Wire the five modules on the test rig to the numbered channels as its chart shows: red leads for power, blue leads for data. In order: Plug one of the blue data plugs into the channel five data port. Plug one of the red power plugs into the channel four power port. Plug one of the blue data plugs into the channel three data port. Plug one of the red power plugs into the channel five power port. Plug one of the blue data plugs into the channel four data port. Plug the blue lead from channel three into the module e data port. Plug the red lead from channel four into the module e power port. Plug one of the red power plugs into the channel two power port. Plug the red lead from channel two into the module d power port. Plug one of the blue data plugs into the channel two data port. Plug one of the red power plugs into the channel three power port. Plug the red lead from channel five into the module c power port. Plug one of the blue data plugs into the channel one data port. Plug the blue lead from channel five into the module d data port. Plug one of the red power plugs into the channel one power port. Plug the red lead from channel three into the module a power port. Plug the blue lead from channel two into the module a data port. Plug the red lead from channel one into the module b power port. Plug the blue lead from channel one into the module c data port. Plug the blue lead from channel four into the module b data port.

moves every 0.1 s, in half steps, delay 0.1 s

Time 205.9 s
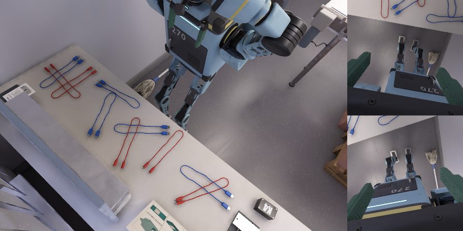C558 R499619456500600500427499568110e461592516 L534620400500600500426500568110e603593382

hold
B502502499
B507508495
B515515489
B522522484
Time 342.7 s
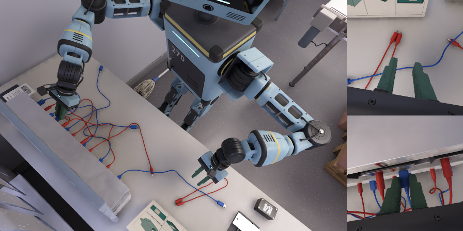C558 R419707360469587461422500562015e446646455 L563716302458586470442500582027e660660334

R484504482
R498502498500500500500
R498504498498500502500
hold
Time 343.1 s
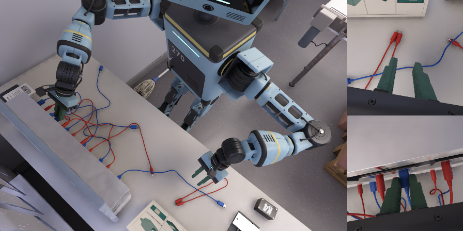C558 R419707360469587462422500563015e446645456 L562716301459586470442500582027e660660334

hold
hold
hold
R498504498
R500504500498500500512
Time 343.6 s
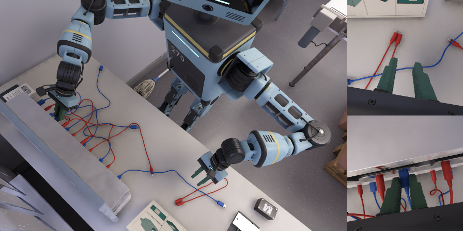C558 R419707360469587461422500562015e446645456 L563716302459586470442500582027e660660334

hold
R500502500
hold
R502496502
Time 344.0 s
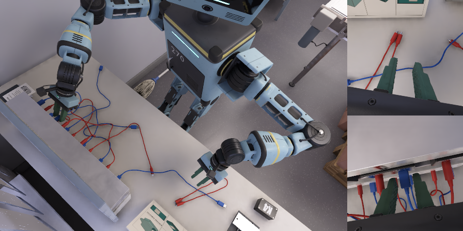C558 R419707360469587460422501563027e446646456 L562716301459586470442500582027e660660334

R509484511
R516472524
R527468547500502500500
R535478568500506500500
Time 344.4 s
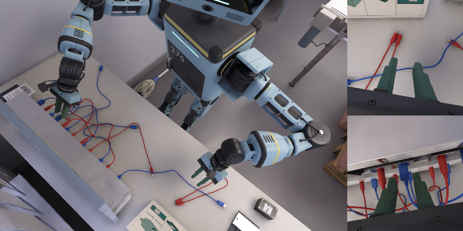C558 R423702365469586461422501563027e444642462 L562716301459586470442500582027e660660334

R536506586500514500500
R535538596502518500500
R531552596502518500500
R527548587500518500500
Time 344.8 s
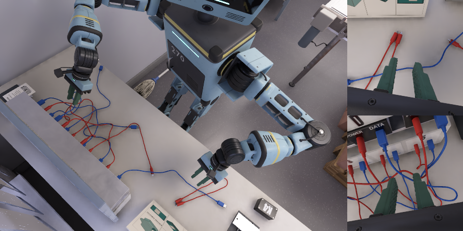C558 R430707385464586464430500571027e440640477 L563716301459586470442500582027e660660334

R521538566500516500500
R514526544500512500500
R506512519
hold
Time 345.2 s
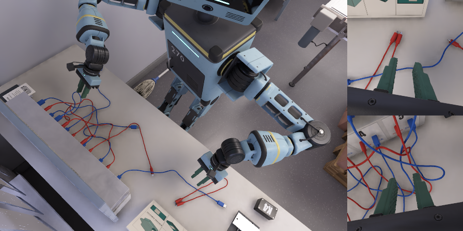C558 R434713395461586467436500577027e439643484 L563716301459586470442500582027e660660334

hold
hold
B498504495
B495512486
B493520476
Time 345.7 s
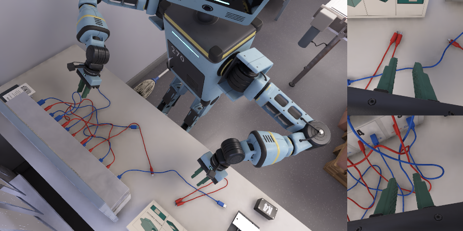C558 R434713396461586468437501578027e442643485 L562716301458586471443500582027e660660331

B491526468
B489530463
R500500500 B488532461
B489532462
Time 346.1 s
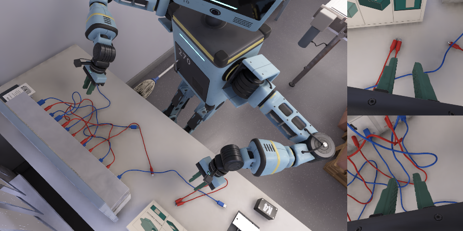C558 R440713402458586472445500584027e458643491 L558716296456586475451500587027e658660315

B490529465
B492523472
B494515480
B497507490
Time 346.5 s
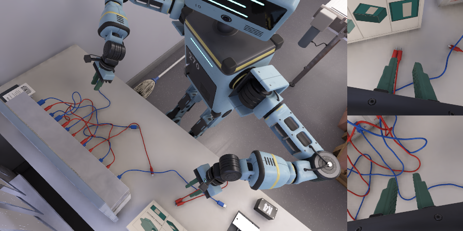C558 R447713408455586476453500588027e471643495 L555716290453586480460500592027e656660302

hold
hold
hold
hold
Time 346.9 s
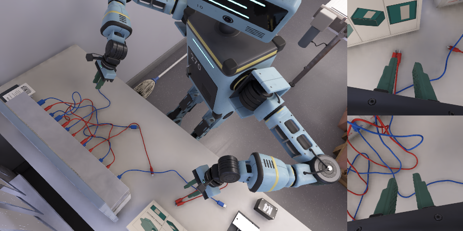C558 R447713409455586476454500589027e472643495 L553716290453586480461500592027e656660301

hold
hold
hold
L496516496500496500500
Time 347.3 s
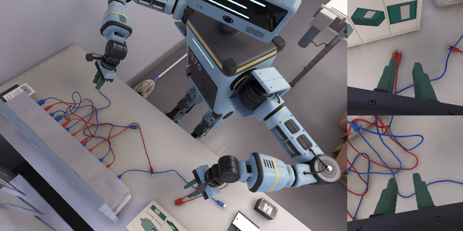C558 R448713409455586477454500589027e472643495 L554716290453586480461500592027e656660301

L491536489500494498500
L487558487500492498500
L489570487502492500500
L495562493502494500500
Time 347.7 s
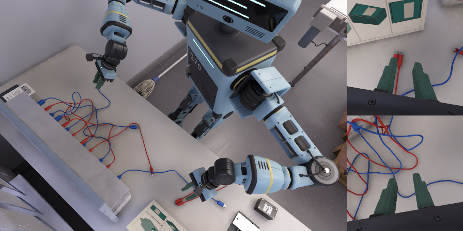C558 R448713409455586477454500589027e472643495 L552725288455587478457500590027e650659298

L498544498
L500522500
hold
L500500500
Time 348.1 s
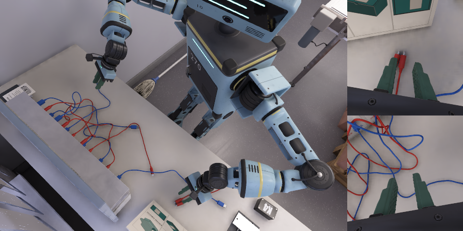C558 R448713409455586477454500589027e472643495 L551733287455587478455500589027e648659297

hold
L502502502500500500497
L509516507
L517532514500500500496
L519542516
